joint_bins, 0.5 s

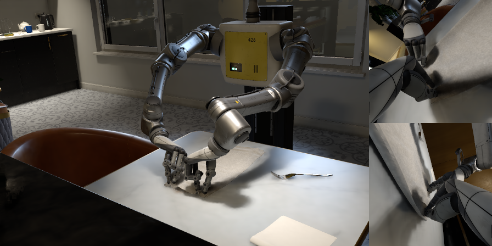R joints 91 7 -121 30 -149 -29 -135, 827 138 20, 60 28 -75, -13 96 25, 0, tips 17 43 134, 18 59 135, 7 49 68, -11 47 60. L joints 67 31 -36 38 89 -76 -80, 818 243 18, 16 0 -99, -8 100 -1, 2, tips 16 -35 136, 18 -58 136, 7 -47 80, -11 -43 71. Torso joints 602. Camera 1631 877 588, -72 -61 -33, -62 78 -6

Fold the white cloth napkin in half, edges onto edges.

128 128 128 128 128 128 128 0 128 128 128 128 128 128 128 128 128 128 128 128 128 128 128 128 128 128 129 0 129 122 127 129 133 127 128 128 128 128 128 128 128
